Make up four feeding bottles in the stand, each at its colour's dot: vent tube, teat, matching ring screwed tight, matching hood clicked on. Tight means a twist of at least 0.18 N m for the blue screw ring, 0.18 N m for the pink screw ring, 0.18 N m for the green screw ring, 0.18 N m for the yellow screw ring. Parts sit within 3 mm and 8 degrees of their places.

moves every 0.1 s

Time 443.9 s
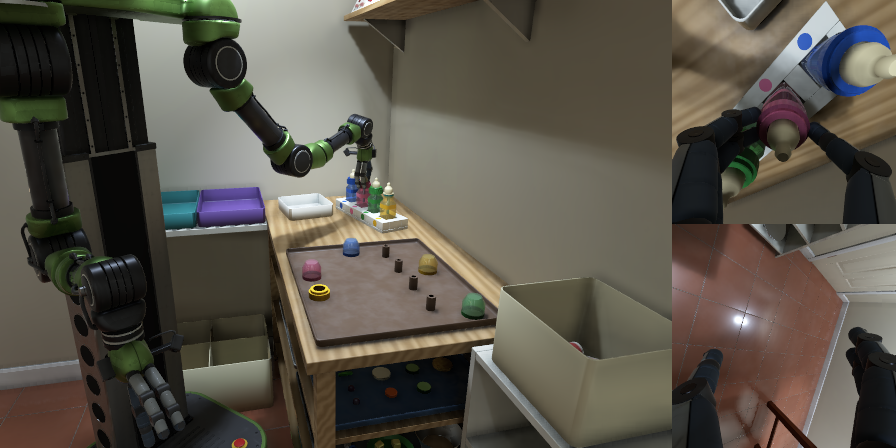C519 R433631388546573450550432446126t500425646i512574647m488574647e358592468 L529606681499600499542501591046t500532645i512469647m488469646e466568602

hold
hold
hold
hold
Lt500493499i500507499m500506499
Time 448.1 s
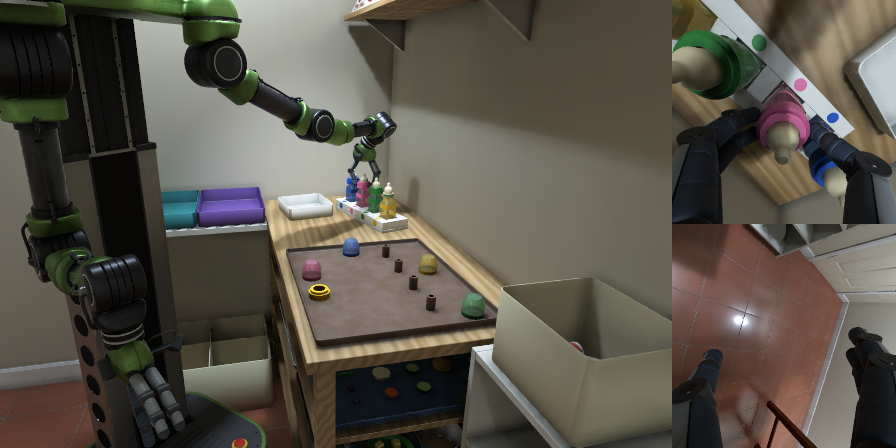C519 R433631388546573450550432447126t500425646i512574647m488574647e358592468 L528606681500600500410500543048t500533646i512468647m488468647e483543613

L498499500500524500500t500497499i500503499m500503499
L498499500500524500500t500492498i500505498m500506498
L498499500500524499500t500489497i500508498m500508498
L498499500500525499500
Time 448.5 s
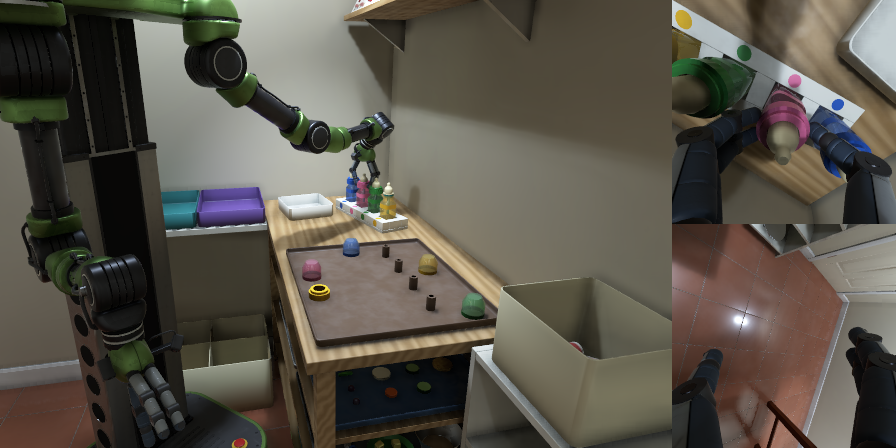C519 R433631388546573450550432447126t500425646i512574647m488574647e358592468 L528606681500600500425500567046t500532645i512469646m488468646e480551609

L498499500500525500500m500508499
L498499500501525500500
L499499500501524500500
L499499500501524500500
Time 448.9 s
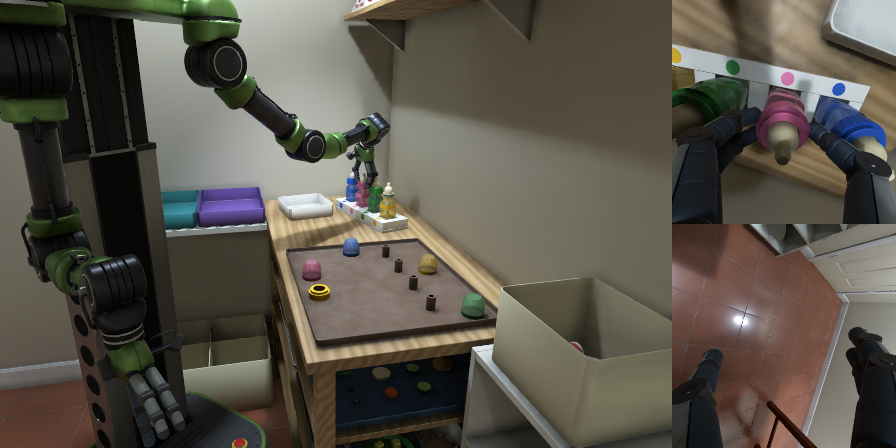C519 R433631388546573450550432447126t500425646i512574647m488574647e358592468 L528606681500600500447500585046t500532645i512469646m488468646e476557606

L498498500500525500500
L498498500500525499500
L498499500500525499500
L499499500500524499500
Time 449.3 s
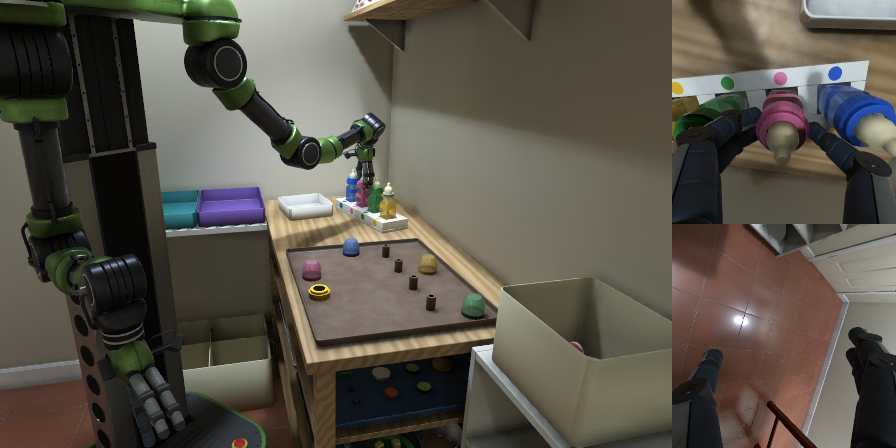C519 R433631388546573450550432447126t500425646i512574647m488574647e358592468 L528606681500600500474500596046t500532645i512469646m488468646e473562604

L499499500500524500500
L499499500501525500500
L499499500501525500500
L498499500500525499500
